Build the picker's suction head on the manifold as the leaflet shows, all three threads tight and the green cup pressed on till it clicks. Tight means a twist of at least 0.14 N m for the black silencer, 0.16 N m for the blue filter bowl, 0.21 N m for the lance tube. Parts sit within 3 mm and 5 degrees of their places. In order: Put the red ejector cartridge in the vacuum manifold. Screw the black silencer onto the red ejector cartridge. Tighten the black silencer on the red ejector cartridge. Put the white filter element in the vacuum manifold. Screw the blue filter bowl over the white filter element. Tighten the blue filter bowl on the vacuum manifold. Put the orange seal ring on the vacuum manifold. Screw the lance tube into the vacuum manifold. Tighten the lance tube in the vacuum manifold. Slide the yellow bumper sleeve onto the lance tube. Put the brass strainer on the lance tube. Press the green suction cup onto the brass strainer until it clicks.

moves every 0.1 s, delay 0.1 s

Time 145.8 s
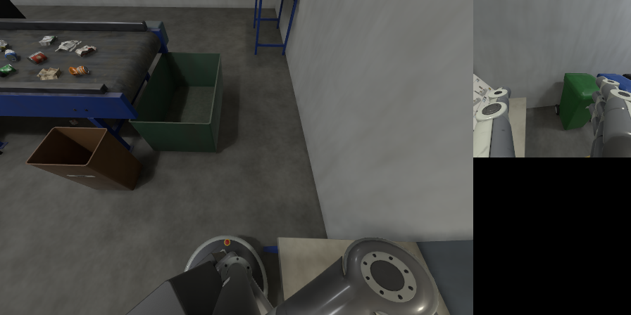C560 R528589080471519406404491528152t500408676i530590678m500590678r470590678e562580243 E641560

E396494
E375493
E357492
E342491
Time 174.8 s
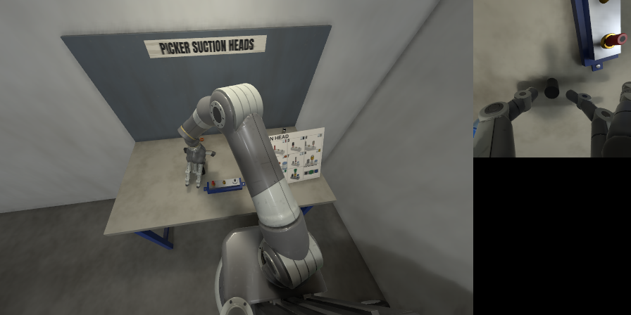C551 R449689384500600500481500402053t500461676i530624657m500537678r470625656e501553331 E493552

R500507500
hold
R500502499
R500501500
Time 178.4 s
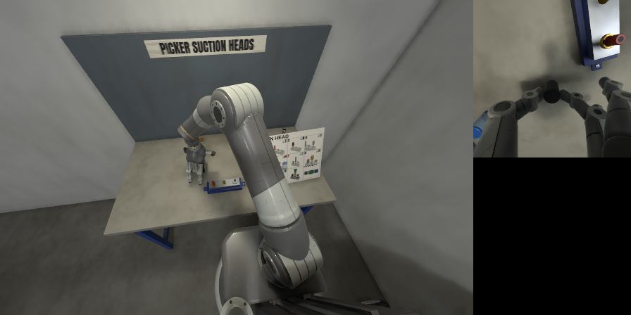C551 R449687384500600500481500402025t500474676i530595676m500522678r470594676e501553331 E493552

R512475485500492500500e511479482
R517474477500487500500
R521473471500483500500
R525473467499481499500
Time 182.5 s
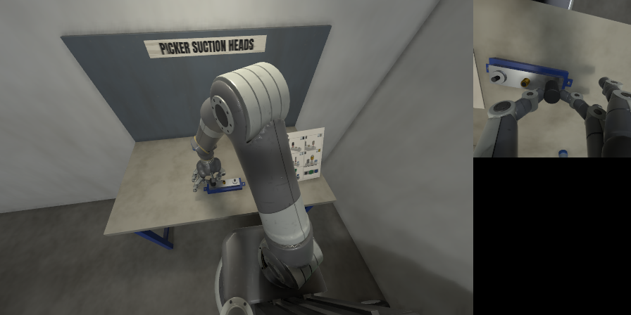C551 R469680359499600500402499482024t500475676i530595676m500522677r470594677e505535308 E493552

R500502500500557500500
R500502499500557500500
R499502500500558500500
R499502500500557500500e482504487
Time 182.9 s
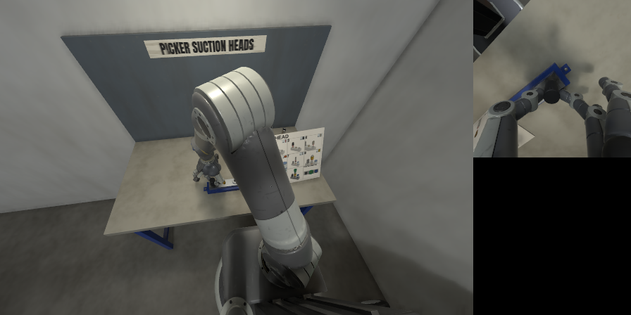C551 R469681359499600500416499555024t500474676i530595676m500522677r470594677e499535303 E493552

R499502500500557500500
R499502500501557500500
R499502500501557500500
R500501500500557500500
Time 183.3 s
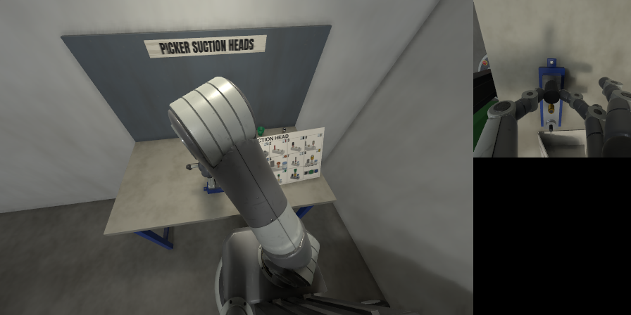C551 R469680359500600501500499600024t500474676i530595676m500522677r470594677e492537298 E493552

R500501500500557500500e478508486
R499502500500557500500
R500502500501558500500
R500501500501558500500
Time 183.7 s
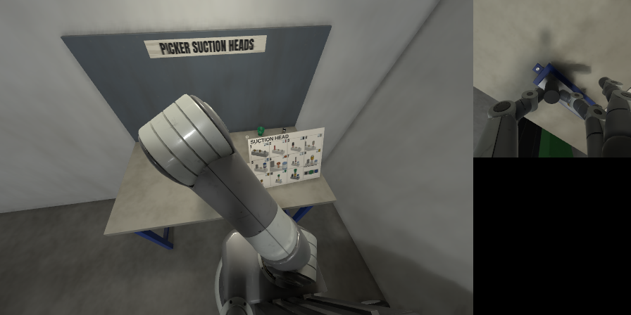C551 R469681359501600500576499565024t500474676i530595676m500522677r470594677e483540292 E493552

R500502500500557500500
R500502500500557500500e473519483
R500501500500557500500
R500501500500557500500
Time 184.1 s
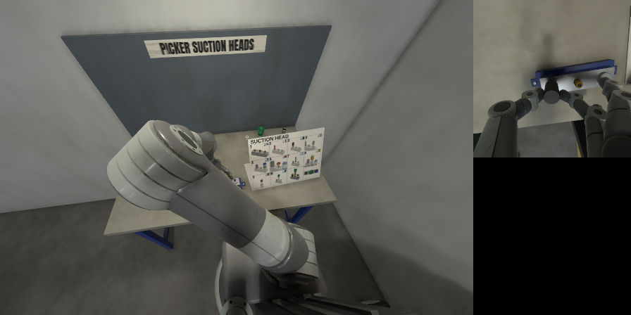C551 R469681358501600500598499482024t500474676i530595676m500522677r470594677e473546284 E493552

R500502500500557500500
R500502500500557500500
R500501500500555500500
R500501500500545500500
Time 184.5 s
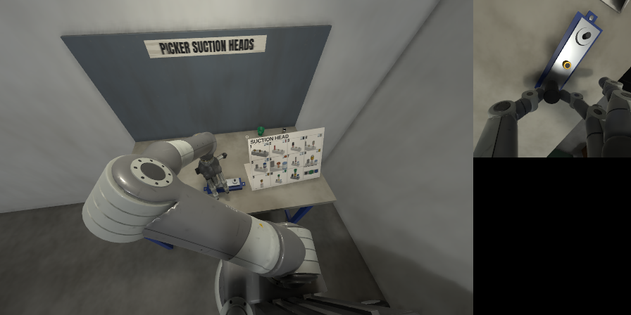C551 R469681358500600500559499419024t500474676i530595676m500522677r470594677e462556277 E493552

R500502500500533500500
R500501500500518500500
hold
hold
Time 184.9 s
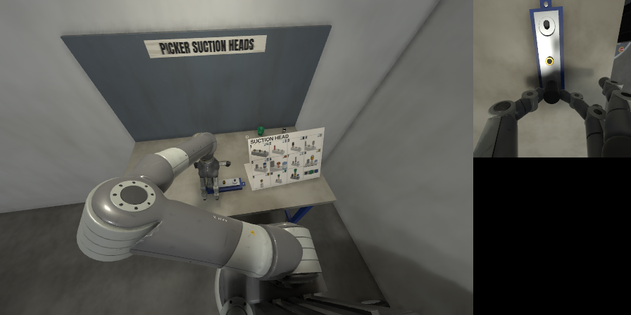C551 R469681358500600500501500400024t500474676i530595676m500522677r470594677e456563273 E493552

Rt500508497m500490497
Rt500503499m500497499
Rt500499500m500501500
Rt500498500m500502500
Rt500496500m500503500
Rt500496500m500504500
Rt500493500i500514493m500507500r500515492
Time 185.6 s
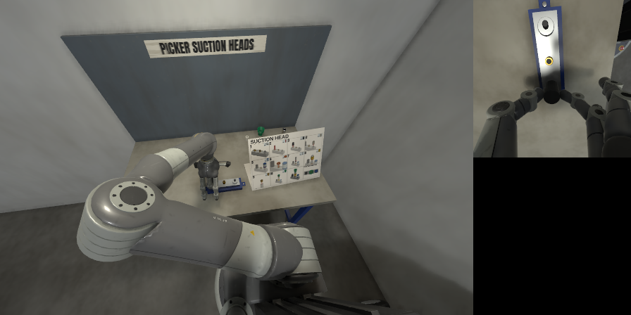C551 R469681358500600500501500400029t500472676i530595676m500525678r470594677e456564273 E493552

Rt500495500i500520489r500520489
Rt500497500i500522486r500523485
Ri500515489r500516489
R500500500500498500500i500511492r500511491
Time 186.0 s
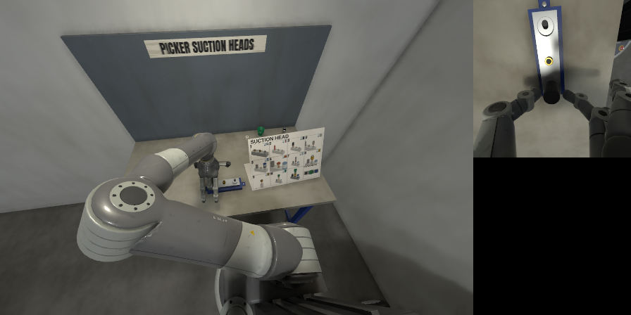C551 R469681358500600500501500400041t500466676i530613666m500531678r470613666e456564273 E493552

R501500500500486500500r500506495
R501500500500472500500i500504497r500502498
R501500500500459500500r500505496
R501500500500450500500i500501499
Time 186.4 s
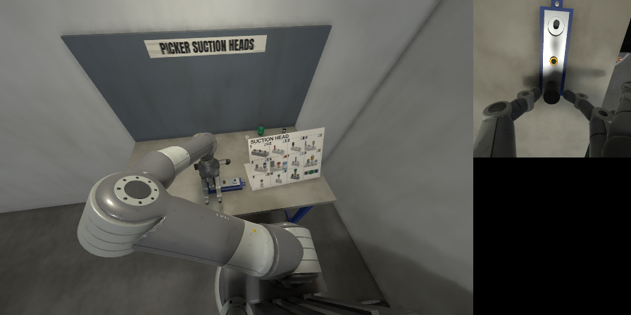C551 R469681358500600500516500401042t500466676i530623658m500532678r470621660e459560275 E493552

R501499500500447500500r500503497
R501499500500447500500
R500499500500447500500i500503497
R500500500500446500500
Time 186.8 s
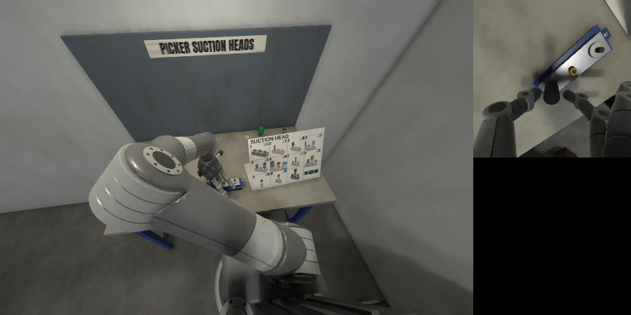C551 R469681358501600500586499448042t500466676i530622659m500532678r470625657e469550282 E493552

R500500500500446500500
R501499501500447500500
R500499501500447500500
R500499501500447500500
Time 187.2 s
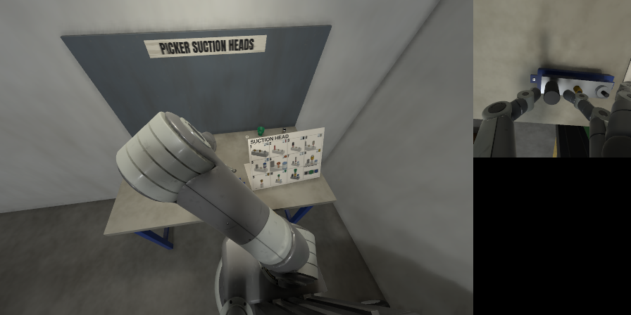C551 R469681358501600500596499529042t500466676i530623659m500532678r470625657e479542289 E493552

R500499500500447500500i500503497e518492512
R500499500499447500500
R500500500499447500500
R500500501500447500500
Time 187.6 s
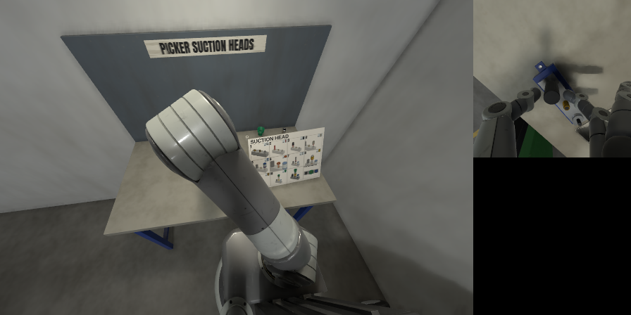C551 R469681359500600500543499590042t500466676i530622659m500532678r470625657e487538295 E493552

R500500500500447500500
R499499500499447500500
R499499500499447500500e513497510
R500500500500447500500
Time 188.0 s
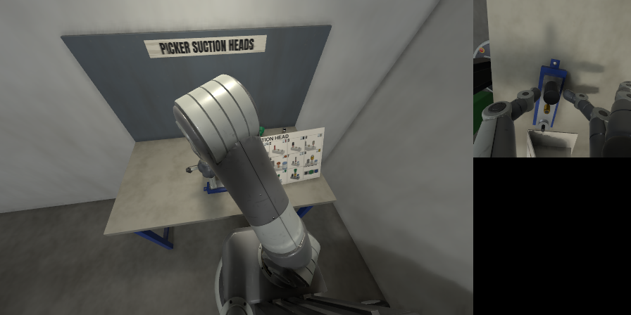C551 R469681359500600500472500596042t500466676i530622659m500532678r470625657e495536300 E493552

R500500499500447500500
R500499499500447500500
R500500500500446500500
R500500499500446500500
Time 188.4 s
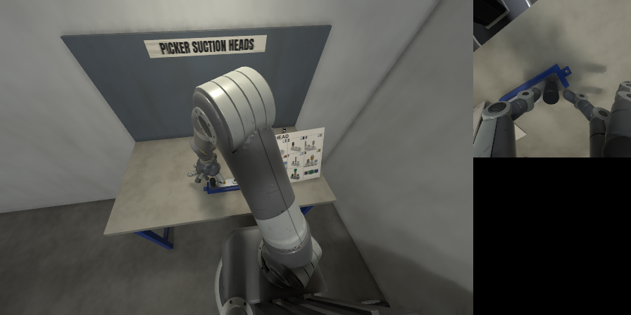C551 R469680359500600500406500534042t500466676i530622659m500532678r470625657e501535304 E493552

R500500499500447500500e510500508
R501500500500447500500
R500500499500446500500
R501500500500447500500
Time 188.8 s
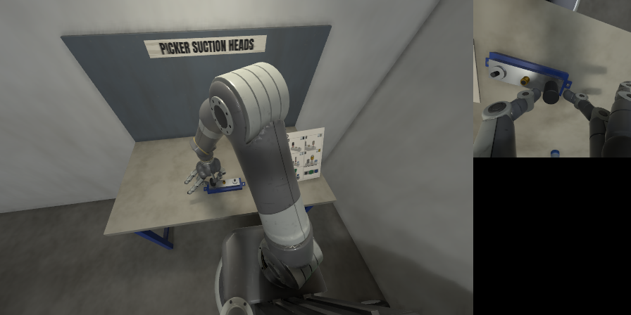C551 R469681358500600500412500453042t500466676i530622659m500532678r470625657e507535308 E493552

R501500500500447500500
R500500500500448500500
R501500500500458499500
R501500500500470500500e504501503
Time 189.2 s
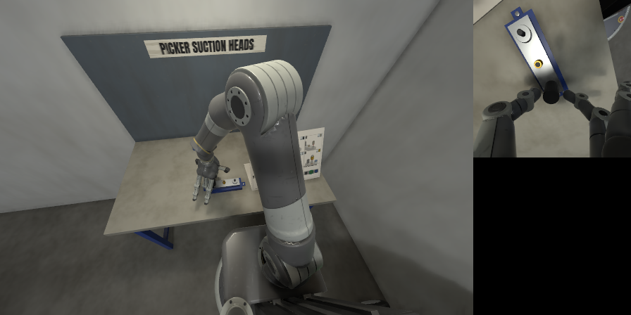C551 R469681358500600500466500406042t500466676i530622659m500532678r470625657e513535313 E493552

R500500499500484500500
R500500499500495500500
R500500500
hold
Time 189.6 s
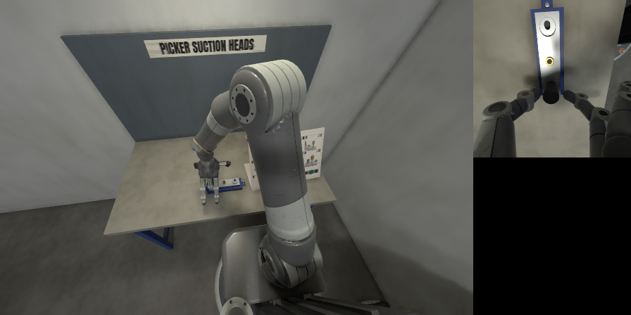C551 R469680358500600500504500400042t500466676i530622659m500532678r470625657e514535313 E493552

Rt500504500i500502498m500497500
Rt500512500m500489500
hold
Rt500507500i500503497m500494500
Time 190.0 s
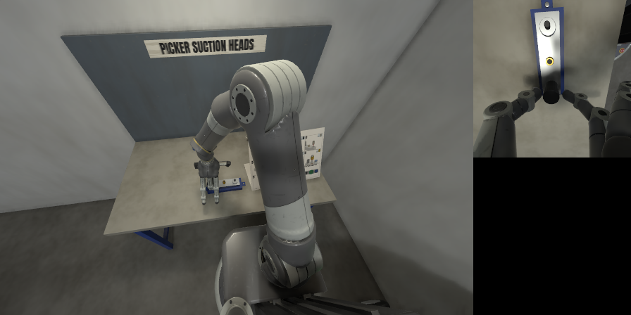C551 R469681358500600500504500400035t500470676i530621660m500528678r470625657e514535314 E493552

Rt500503498i500502498m500495498r500498502
Rt500511495i500499500m500482492r500493506
Rt500520491i500496503m500470486r500493506
Rt500521491i500494505m500470486r500492506
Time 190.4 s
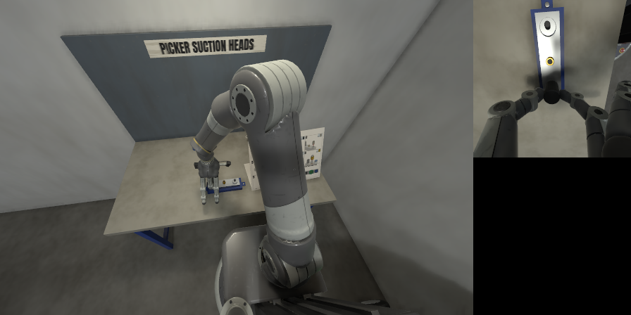C551 R469681358500600500504500400026t500474676i530620661m500523678r470624657e514535314 E493552

R500499500500502500500t500523491i500495504m500468486r500492506
R500499500500514500500i500496503r500492506
R500499500500528500500r500492505
R499499500500541500500i500497502r500492505
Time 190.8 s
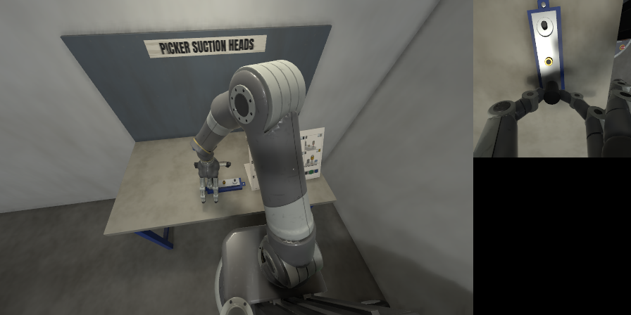C551 R469681358500600500494500400023t500475675i530611668m500522677r470613666e513535313 E493552

R499499500500550500500m500468485r500492505
R499499500500553500500r500492505
R499499500500554500500i500499500r500492504
R499499500500554500500
